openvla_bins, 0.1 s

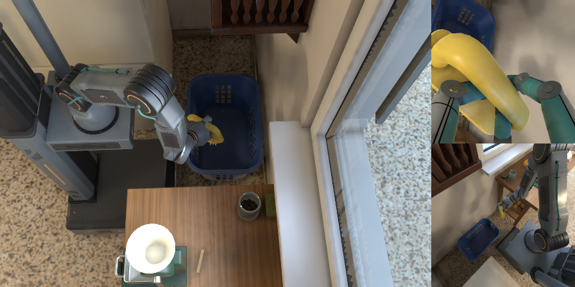R -29 -71 1543, 36 -35 86, 93 8 -35, 0, tips 0 -8 144, 6 3 144, -5 2 143. Camera 2212, -1 -41 -91

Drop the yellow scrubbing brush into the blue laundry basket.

132 121 146 129 124 124 0 128 128 128 128 128 128 128 128 128
